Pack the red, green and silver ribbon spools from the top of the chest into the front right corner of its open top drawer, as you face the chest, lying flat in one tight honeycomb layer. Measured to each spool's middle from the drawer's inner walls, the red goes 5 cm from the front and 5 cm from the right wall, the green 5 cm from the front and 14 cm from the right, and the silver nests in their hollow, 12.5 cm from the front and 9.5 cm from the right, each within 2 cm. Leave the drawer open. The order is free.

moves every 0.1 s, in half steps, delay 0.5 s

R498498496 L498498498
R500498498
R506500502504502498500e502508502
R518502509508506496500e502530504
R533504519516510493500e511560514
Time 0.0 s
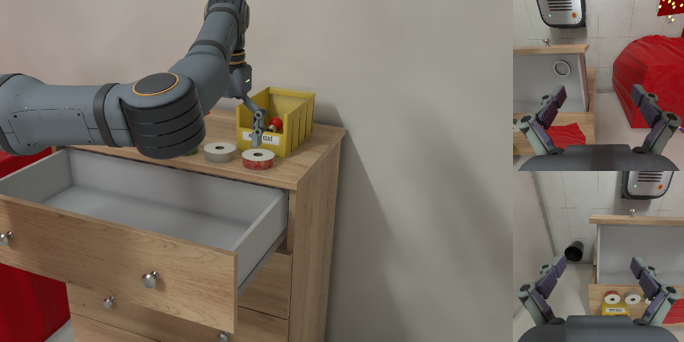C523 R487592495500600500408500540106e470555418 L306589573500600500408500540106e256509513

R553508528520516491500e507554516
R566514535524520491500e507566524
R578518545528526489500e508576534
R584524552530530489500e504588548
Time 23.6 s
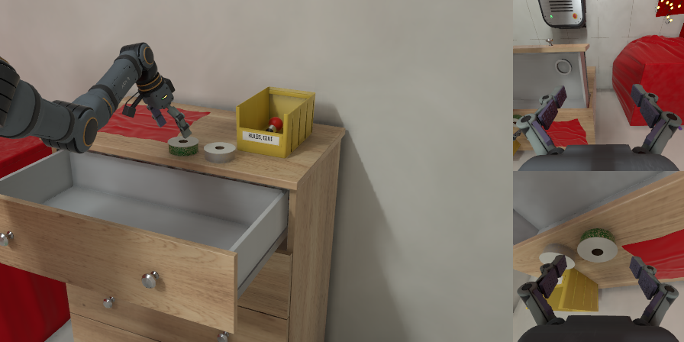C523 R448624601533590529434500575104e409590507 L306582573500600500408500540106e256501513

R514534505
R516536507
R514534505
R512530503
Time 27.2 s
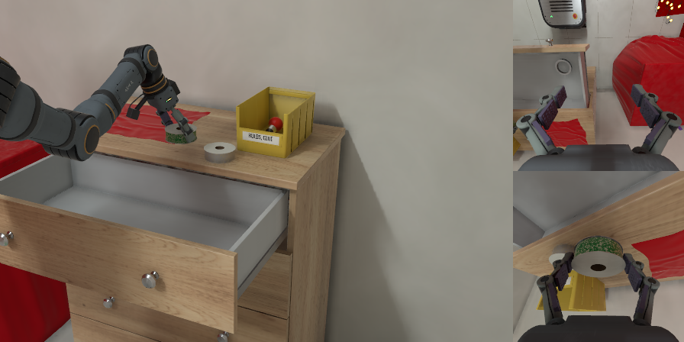C523 R451624598534590529437500577082e410593505 L306582573500600500408500540106e256502513

R517532421498540500500
R515538433498542500500
R513544441498542500500
R514546449498542500500
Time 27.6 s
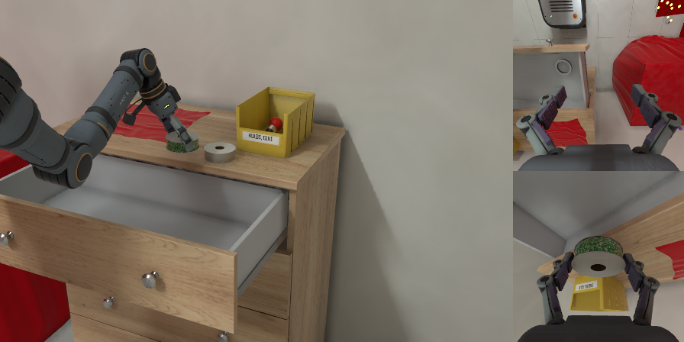C523 R455624580538590523450499587082e408604497 L306582573500600500408500540106e256501513

R514548455500542500500
R514548461500540500500
R512548465500540500500
R510548466500540500500
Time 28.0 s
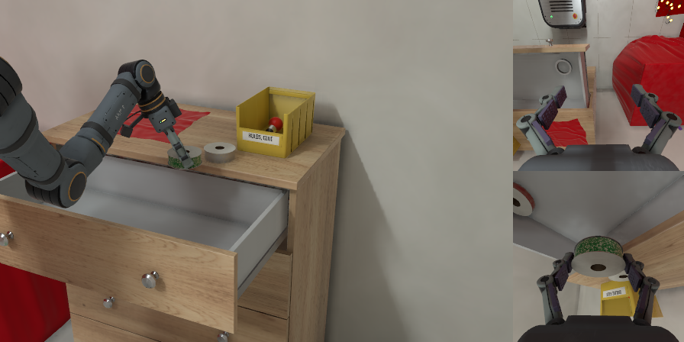C523 R457630567542590513472500596082e406611491 L306582573500600500408500540106e256501513

R510548466500540500500
R510548464500540500500
R510548466500540500500
R508548464500540500500
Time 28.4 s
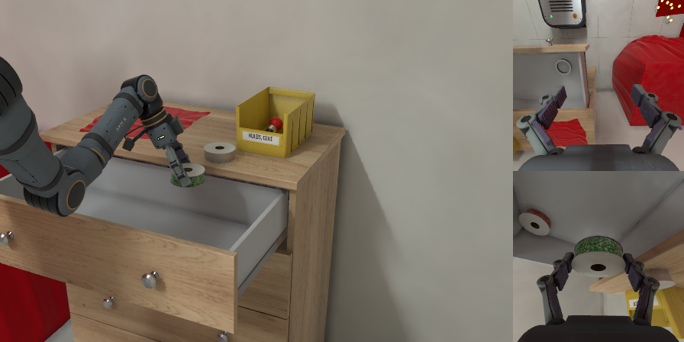C523 R460638560544590502497500600082e406614487 L306582573500600500408500540106e256501513

R508548464500540500500
R506548462500540500500
R504548462500542500500
R500546460500542500500
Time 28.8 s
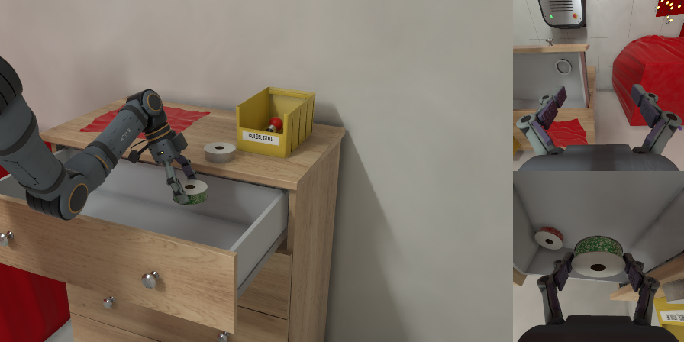C523 R461647554543590491521500598082e408615485 L306582573500600500408500540106e256501513

R498542460500540500500
R494540458502540500500
R492538456502540500500
R488536454500540502500
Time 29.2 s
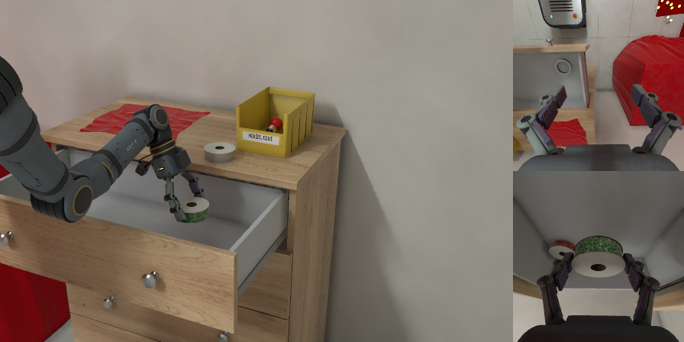C523 R463656548540590480544500590082e410615484 L306582573500600500408500540106e256501513

R484534453500540502500
R480532451500540502500
R476532449500540500500
R474528451500538500500
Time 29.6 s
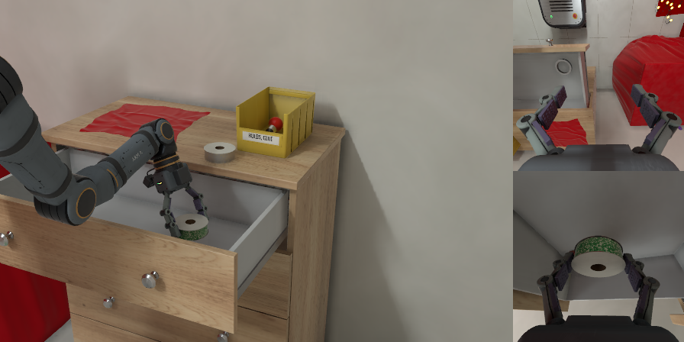C523 R462664541534590471565500576082e412616482 L306582573500600500408500540106e256501513

R476526453500536500500
R480520461500530500500
R487518467500524500500
R491512476500516500500
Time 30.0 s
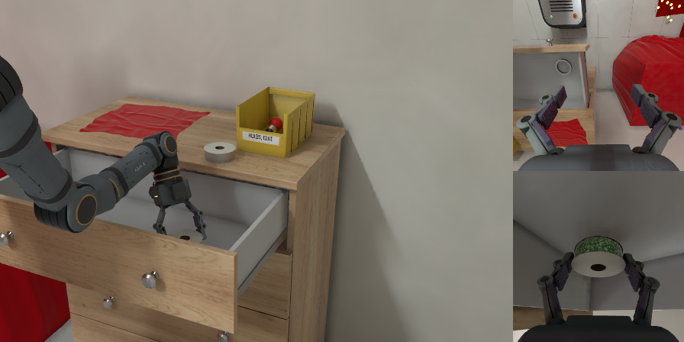C523 R459670533525590464582500558082e413618479 L306582573500600500408500540106e256501513

R493508482500512502500
hold
hold
hold
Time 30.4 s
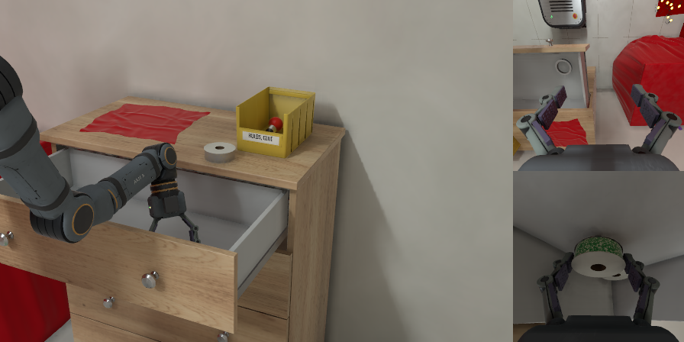C523 R455675526518590460592500540082e413621474 L306582573500600500408500540106e256501513

hold
hold
hold
R500498500
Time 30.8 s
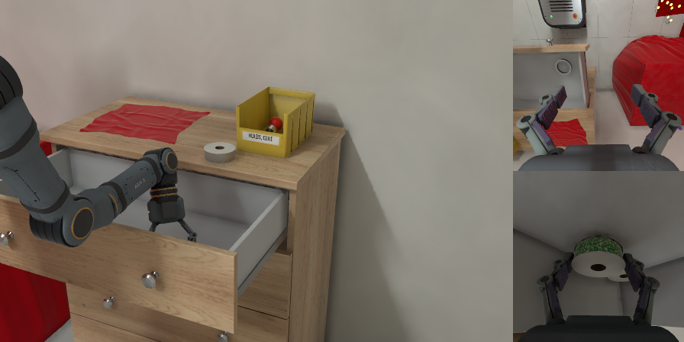C523 R454676523514590459594500533082e413622472 L306582573500600500408500540106e256501513

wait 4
R500500496
hold
R502502494
R504500492
R503502488
R505504486
R505506486
